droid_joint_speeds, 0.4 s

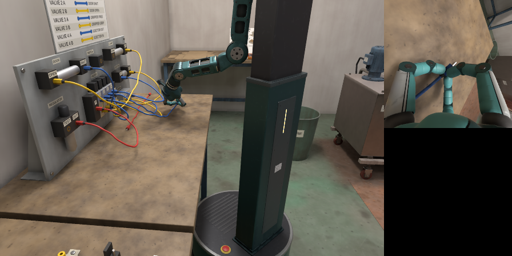R joints -41 -5 83 -26 -48 157, 393 100 833, 37 -54 -75, -50 -80 33, 8, tips 0 -15 136, 5 3 131, -13 8 136. Torso joints 825. Base. Camera -689 864 1290, 71 -56 -42, -63 -78 -2

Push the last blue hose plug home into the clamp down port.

[0.00, -0.01, 0.05, 0.01, -0.03, -0.02, 1.00, 0.000, -0.005, 0.003, 0.007, 0.005, 0.006, -0.005, 0.005, 0.004, 0.000, 0.000, 0.000, 0.000]
